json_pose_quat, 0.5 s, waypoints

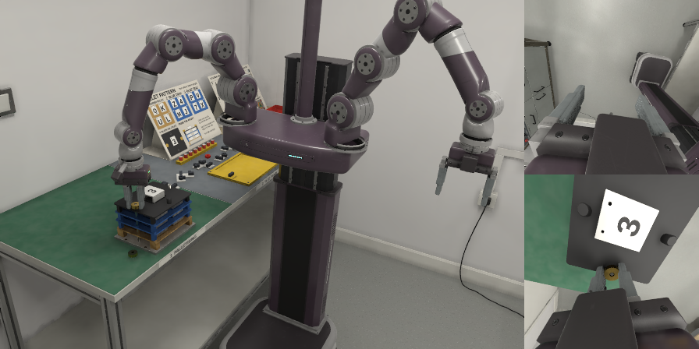R 405 -331 145, 0 1 -100, -48 88 1, 25. L 174 529 324, 0 0 -100, 0 -100 0, 94. Base. Camera 1266 546 817, -80 -42 -43, -48 88 4
{"right": {"position": [0.405, -0.331, 0.145], "rotation": [0.001, 0.246, -0.969, -0.003], "gripper": 0.025}, "left": {"position": [0.174, 0.529, 0.324], "rotation": [0.001, 1.000, 0.000, -0.001], "gripper": 0.094}, "base": [0.000, 0.000, 0.000]}

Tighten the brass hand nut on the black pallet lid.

{"right": {"position": [0.405, -0.332, 0.146], "rotation": [0.001, 0.055, -0.998, -0.003], "gripper": 0.020}, "left": {"position": [0.174, 0.529, 0.323]}}
